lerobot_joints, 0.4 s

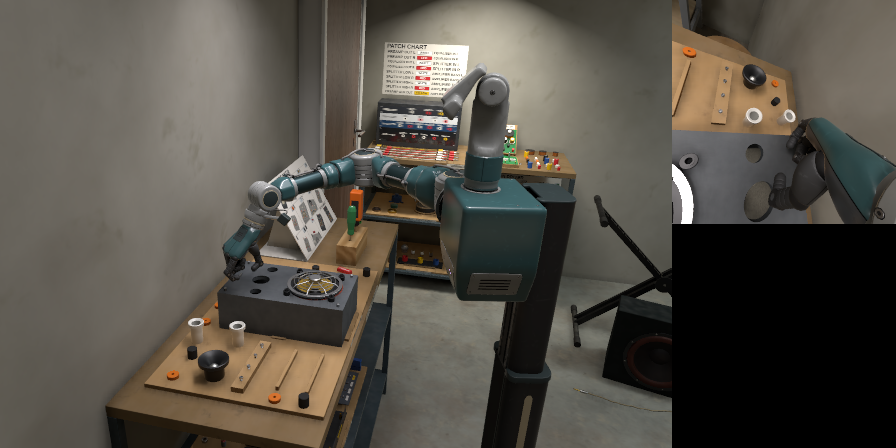R joints 86 57 -94 91 91 -55 -13, 586 -229 154, -8 -13 -99, 71 69 -15, 24, tips 16 20 106, 17 74 107, 6 44 74, -10 40 66, -22 39 60. Torso joints 769. Base. Camera 363 1077 836, -1 -93 -37, -100 0 2
{"j1.pos": 86.1, "j2.pos": 57.4, "j3.pos": -93.7, "j4.pos": 90.7, "j5.pos": 91.5, "j6.pos": -54.9, "j7.pos": -12.8, "grip.pos": 25, "thumb_x.pos": 16.2, "thumb_y.pos": 19.9, "thumb_z.pos": 106.3, "index_x.pos": 16.7, "index_y.pos": 73.9, "index_z.pos": 107.2, "middle_x.pos": 6.3, "middle_y.pos": 43.5, "middle_z.pos": 74.4, "ring_x.pos": -9.9, "ring_y.pos": 40.0, "ring_z.pos": 66.1, "little_x.pos": -21.5, "little_y.pos": 38.6, "little_z.pos": 59.9, "t1.pos": 769.0, "forward.pos": 0.0, "left.pos": 0.0, "turn_left.pos": 0.0}

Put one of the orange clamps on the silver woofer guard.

{"j1.pos": 89.5, "j2.pos": 40.4, "j3.pos": -101.3, "j4.pos": 63.9, "j5.pos": 99.4, "j6.pos": -52.6, "j7.pos": -17.8, "grip.pos": 25, "thumb_x.pos": 16.2, "thumb_y.pos": 19.6, "thumb_z.pos": 106.3, "index_x.pos": 16.7, "index_y.pos": 74.2, "index_z.pos": 107.0, "middle_x.pos": 6.3, "middle_y.pos": 43.5, "middle_z.pos": 74.9, "ring_x.pos": -10.0, "ring_y.pos": 39.9, "ring_z.pos": 66.6, "little_x.pos": -21.3, "little_y.pos": 38.6, "little_z.pos": 59.9, "t1.pos": 767.6, "forward.pos": -0.1, "left.pos": 0.1, "turn_left.pos": 0.0}
